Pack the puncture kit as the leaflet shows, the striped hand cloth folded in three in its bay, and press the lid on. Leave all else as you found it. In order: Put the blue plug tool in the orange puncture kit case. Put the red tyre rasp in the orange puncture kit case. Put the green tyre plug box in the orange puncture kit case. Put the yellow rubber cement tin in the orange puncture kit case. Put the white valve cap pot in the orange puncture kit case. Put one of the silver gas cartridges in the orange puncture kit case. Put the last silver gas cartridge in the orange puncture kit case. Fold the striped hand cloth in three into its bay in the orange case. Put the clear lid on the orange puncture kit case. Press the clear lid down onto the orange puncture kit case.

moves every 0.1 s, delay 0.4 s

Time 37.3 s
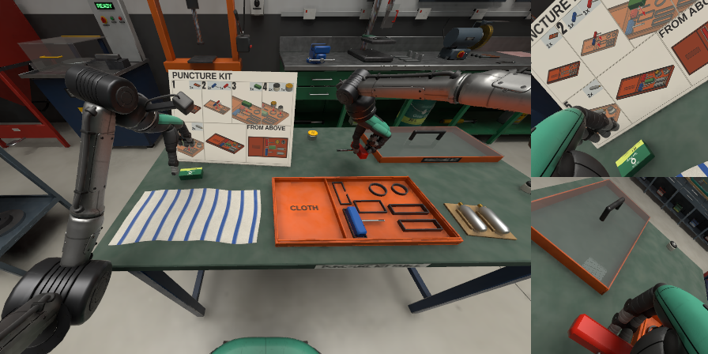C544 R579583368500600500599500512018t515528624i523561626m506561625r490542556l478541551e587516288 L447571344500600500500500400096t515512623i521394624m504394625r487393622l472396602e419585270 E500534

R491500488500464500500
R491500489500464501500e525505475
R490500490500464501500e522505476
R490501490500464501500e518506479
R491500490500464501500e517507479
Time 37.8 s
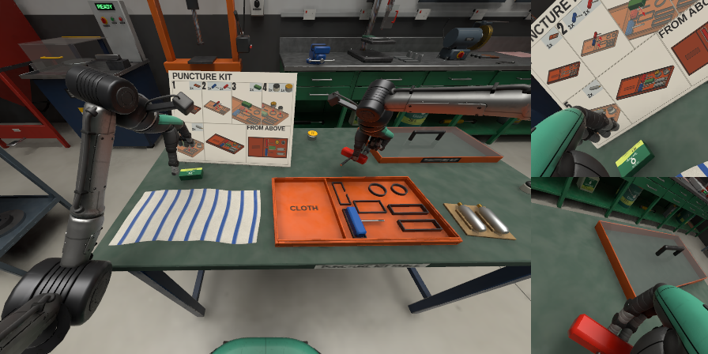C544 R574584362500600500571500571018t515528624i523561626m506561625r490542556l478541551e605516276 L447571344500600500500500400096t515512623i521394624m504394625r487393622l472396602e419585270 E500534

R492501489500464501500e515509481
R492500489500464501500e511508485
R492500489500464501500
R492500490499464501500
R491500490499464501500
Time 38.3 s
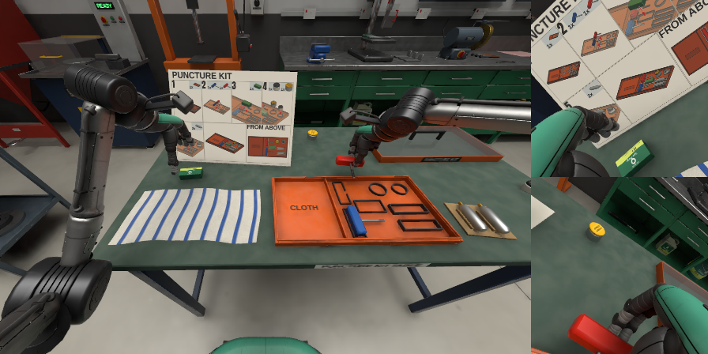C544 R569584356500600500511500599018t515528624i523561626m506561625r490542556l478541551e616518264 L447570344500600500500500400096t515512623i521394624m504394625r487393622l472396602e419585270 E500534

R491500490500464501500
R491500489500464501500
R491500489499464501500
R490500489499464500500e492502514
R490500489499463500500
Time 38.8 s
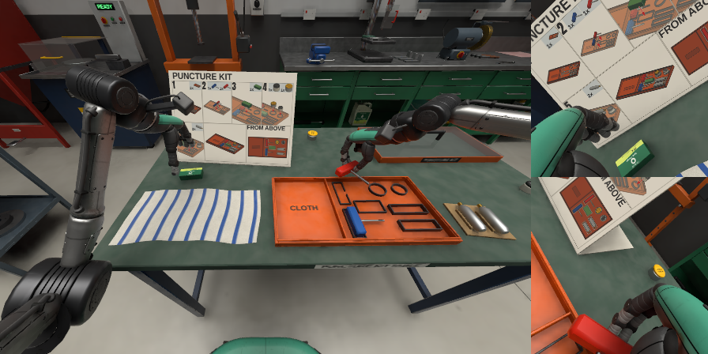C544 R564584350500600500446501584018t515528624i523561626m506561625r490542556l478541551e620523259 L447571344500600500500500400096t515512623i521394624m504394625r487393622l472396602e419585270 E500534

R490504490499465500500
R491514490499469501500
R494521493499477501500
R497523496499488500500
R499518498
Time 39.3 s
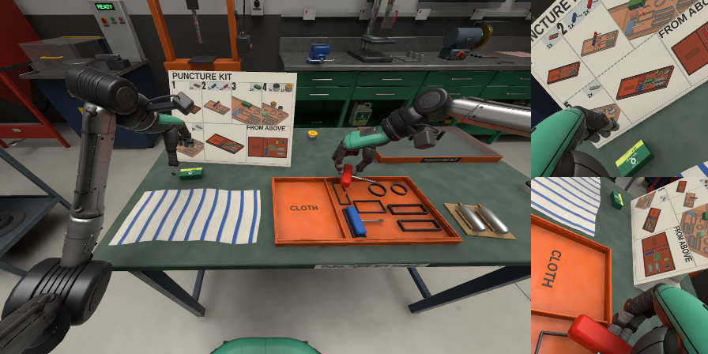C544 R559584345501600500406501533018t515528624i523561626m506561625r490542556l478541551e617526264 L447571344500600500500500400096t515512623i521394624m504394625r487393622l472396602e419585270 E500534

R500508499
hold
R500499500
hold
R500500500499500497500
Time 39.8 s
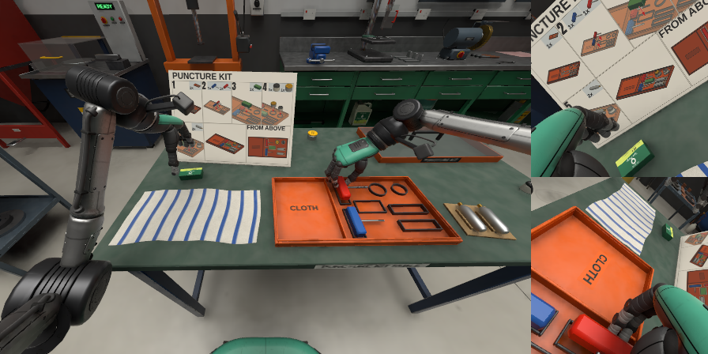C544 R557594341500600499400500499018t515528624i523561626m506561625r490542556l478541551e613531271 L447571344500600500500500400096t515512623i521394624m504394625r487393622l472396602e419585270 E500534

R500501500498500492500e493491508
R500502500497500488500
R499503500497500487500
R498503500497500490500
R499502500
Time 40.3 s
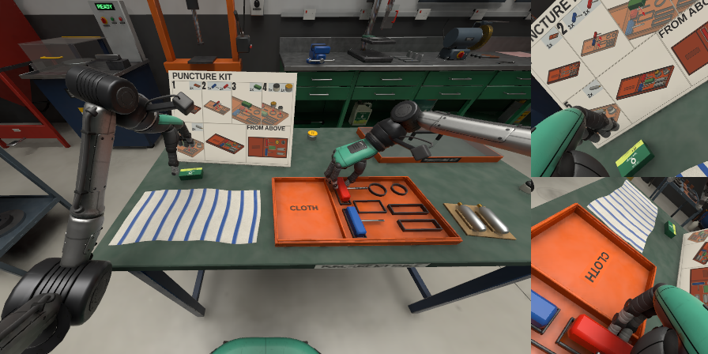C544 R557594342504600498400504499018t515528624i523561626m506561625r490542556l478541551e613531271 L446571344500600500500500400096t515512623i521394624m504394625r487393622l472396602e419585270 E500534

R499501500
R498501502
R497501503
R497501503500500501500
R499501501501500504500
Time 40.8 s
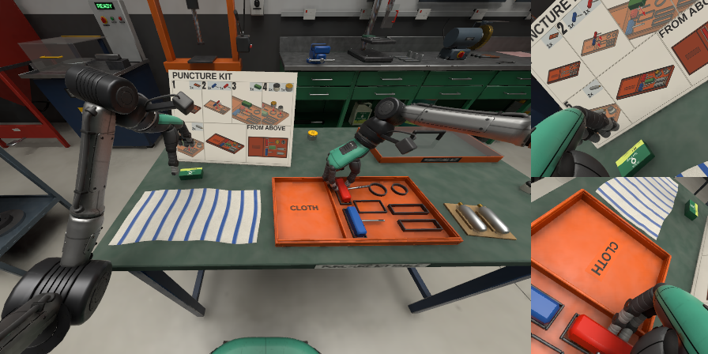C544 R557596341519598494402519499018t515528624i523561626m506561625r490542556l478541551e608527276 L447571344500600500500500400096t515512623i521394624m504394625r487393622l472396602e419585270 E500534

R502502500503500508500
R504503499504500511500
R505504498504500513500
R504503498503500510500
hold
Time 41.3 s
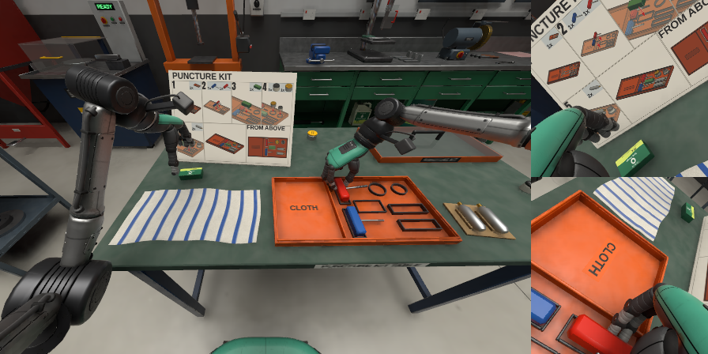C544 R556596342515599495401515499018t515528624i523561626m507561625r490542556l478541551e608528276 L447571344500600500500500400096t515512623i521394624m504394625r487393622l472396602e419585271 E500534

hold
Rt503523492i499489496m499490495r500501500
Rt501508498i500496499m500497499r500501500
R501502500t500499500i500501500m500501500r500499500
Rt500499500i499501500m500501500r500499500
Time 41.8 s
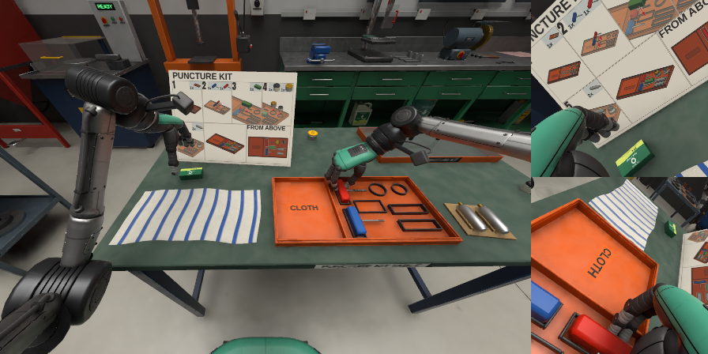C544 R557597342500600500400500499018t515528624i523561626m506561625r490542556l478541551e613532271 L447571344500600500500500400096t515512623i521394624m504394625r487393622l472396602e419585270 E500534

Rt500499500i499502500m500502500
Rt500499500i500503500m500503501
Rt500496500i500507500m500508501r500500501l500499501
Rt500495500i500507500m500511501r500498503l501498503
Rt500498500i500505500m500511501r500499506l500499505
Rt500501500m500507501r500499504l500499504
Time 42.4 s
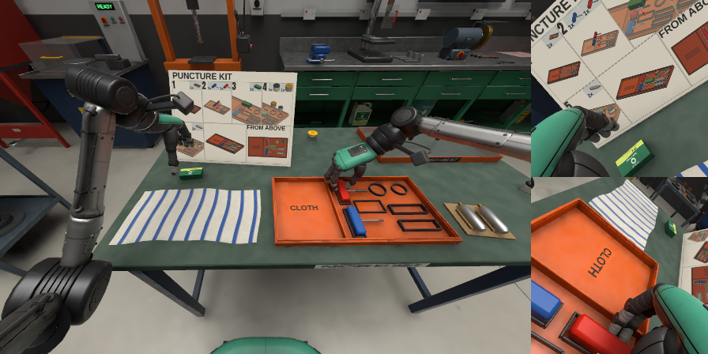C544 R558597342500600500400500499022t515525624i523562626m506562624r490542556l478541551e613532271 L447571344500600500500500400096t515512623i521394624m504394625r487393622l472396602e419585271 E500534

R499499499r500500503 L499498501
R498488498t500502500i501500500m500506502r500500502l501500502 L496487508
R497476499r500500502e501489498 L493474517500499500500
R495466502500503500500m500501500r500500502l501500502e500486499 L490463526500498500500
R489463505499508500500m500497500r500500502l500500502e499486499 L488456532500498500500
